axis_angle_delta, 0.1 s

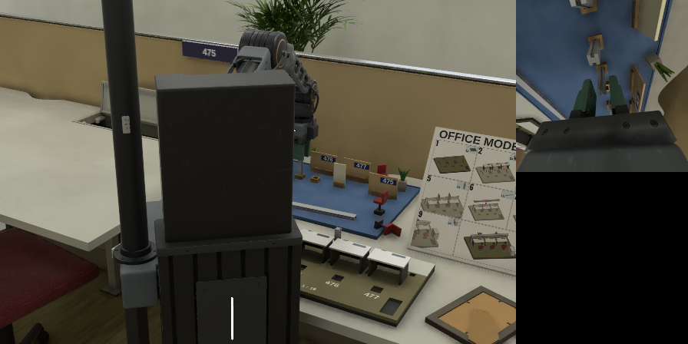R 545 -306 84, 0 0 -100, 76 -65 0, 24. Base. Camera -1267 136 812, 91 -16 -39, -17 -99 0

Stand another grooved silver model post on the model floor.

position: 0.0 0.0 -0.3
base: 0.0 0.0 0.0
